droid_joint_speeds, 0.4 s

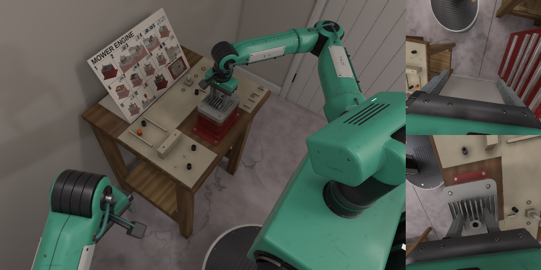R joints 91 61 -90 117 -89 91 -34, 508 -293 157, 0 0 -100, 100 0 0, 43. L joints 109 65 -80 125 -67 108 -116, 420 298 329, 0 0 -100, 0 100 0, 110. Torso joints 650. Base. Camera 181 337 971, 29 -47 -83, -82 -58 4

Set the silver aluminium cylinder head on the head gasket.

[-0.05, 0.00, -0.02, -0.01, -0.05, -0.05, -0.01, 0.48, 0.00, 0.00, 0.00, 0.00, 0.00, 0.00, 0.00, 0.00, 0.000, 0.000, 0.000, 0.000]
